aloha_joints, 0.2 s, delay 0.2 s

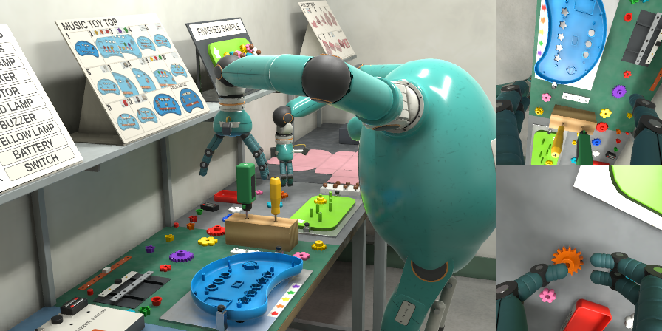R joints 80 56 -87 89 89 -69 -71, 489 -228 46, -1 1 -100, -51 86 1, 25, tips 0 -22 130, 12 21 131, -12 20 131. L joints 84 110 -71 119 -72 87 44, 329 422 276, 1 0 -100, 97 26 1, 126, tips 0 75 145, 12 -74 147, -12 -74 147. Torso joints 485. Base. Camera -389 1736 677, 45 -86 -25, -89 -45 -3
[1.473, 1.913, -1.232, 2.076, -1.249, 1.517, 0.775, 1.00, 0.000, 0.075, 0.145, 0.012, -0.074, 0.147, -0.012, -0.074, 0.147, 1.401, 0.978, -1.518, 1.549, 1.551, -1.204, -1.237, 0.20, 0.000, -0.022, 0.130, 0.012, 0.021, 0.131, -0.012, 0.020, 0.131, 0.485, 0.000, 0.000, 0.000]

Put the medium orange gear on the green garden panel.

[1.476, 1.916, -1.230, 2.077, -1.247, 1.518, 0.775, 1.00, 0.000, 0.075, 0.145, 0.012, -0.074, 0.147, -0.012, -0.074, 0.147, 1.410, 0.935, -1.538, 1.415, 1.583, -1.184, -1.365, 0.20, 0.000, -0.022, 0.130, 0.012, 0.021, 0.130, -0.012, 0.020, 0.131, 0.484, 0.000, 0.000, 0.000]
